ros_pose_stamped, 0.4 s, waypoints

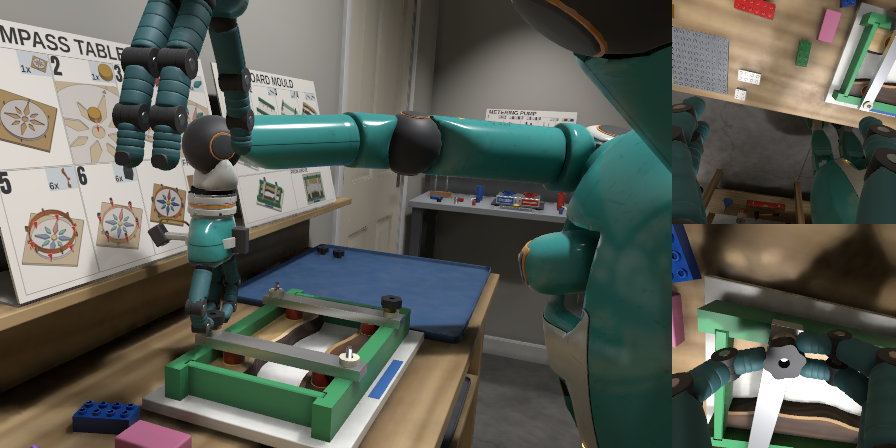R 581 73 945, -1 0 -100, 10 -100 0, 21, tips 0 -21 129, 12 17 130, -12 18 130. L 470 337 1199, 0 0 -100, 0 -100 0, 126, tips 0 75 145, 12 -74 147, -12 -74 147. Base. Camera 298 702 1218, 19 -96 -19, -98 -20 5
right_pose: {position: {x: 0.5809, y: 0.0734, z: 0.9449}, orientation: {x: -0.999, y: -0.049, z: 0.003, w: 0.000}}
right_gripper: {position: 0.0213}
right_thumb: {thumb_x: 0.0000, thumb_y: -0.0211, thumb_z: 0.1286}
right_index: {index_x: 0.0115, index_y: 0.0169, index_z: 0.1303}
right_middle: {middle_x: -0.0115, middle_y: 0.0177, middle_z: 0.1304}
left_pose: {position: {x: 0.4703, y: 0.3370, z: 1.1989}, orientation: {x: 1.000, y: 0.001, z: 0.000, w: 0.000}}
left_gripper: {position: 0.1261}
left_thumb: {thumb_x: 0.0000, thumb_y: 0.0751, thumb_z: 0.1455}
left_index: {index_x: 0.0115, index_y: -0.0741, index_z: 0.1465}
left_middle: {middle_x: -0.0115, middle_y: -0.0741, middle_z: 0.1465}
base: {forward: 0.0000, left: 0.0000, turn_left: 0.000}

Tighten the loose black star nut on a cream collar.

right_pose: {position: {x: 0.5807, y: 0.0726, z: 0.9449}, orientation: {x: -1.000, y: -0.019, z: 0.003, w: 0.000}}
right_gripper: {position: 0.0068}
right_thumb: {thumb_x: 0.0000, thumb_y: -0.0102, thumb_z: 0.1228}
right_index: {index_x: 0.0115, index_y: 0.0091, index_z: 0.1270}
right_middle: {middle_x: -0.0115, middle_y: 0.0082, middle_z: 0.1263}
left_pose: {position: {x: 0.4699, y: 0.3365, z: 1.1992}, orientation: {x: 1.000, y: 0.001, z: 0.000, w: 0.000}}
base: {forward: -0.0001, left: -0.0002, turn_left: 0.000}
